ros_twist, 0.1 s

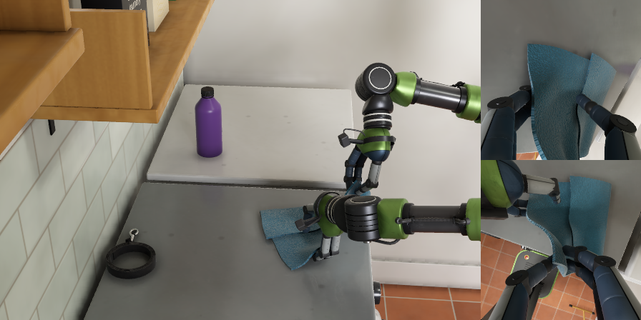R 444 -117 125, 25 7 -97, 43 -90 5, 0, tips 0 -7 144, 12 10 146, -12 10 146. L 537 -42 34, 30 -40 -87, 43 -75 50, 45, tips 0 32 146, 12 -30 147, -12 -30 146. Camera 546 1277 970, 10 -87 -49, -99 -11 -1

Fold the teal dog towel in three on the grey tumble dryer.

right_twist: {linear: {x: 0.000, y: 0.000, z: 0.000}, angular: {x: 0.00, y: 0.00, z: 0.00}}
right_gripper: {position: 0.000}
right_thumb: {thumb_x: 0.000, thumb_y: 0.000, thumb_z: 0.000}
right_index: {index_x: 0.000, index_y: 0.000, index_z: 0.000}
right_middle: {middle_x: 0.000, middle_y: 0.000, middle_z: 0.000}
left_twist: {linear: {x: 0.052, y: -0.002, z: 0.003}, angular: {x: 0.00, y: 0.00, z: 0.00}}
left_gripper: {position: 0.045}
left_thumb: {thumb_x: 0.000, thumb_y: 0.000, thumb_z: 0.000}
left_index: {index_x: 0.000, index_y: 0.000, index_z: 0.000}
left_middle: {middle_x: 0.000, middle_y: 0.000, middle_z: 0.000}
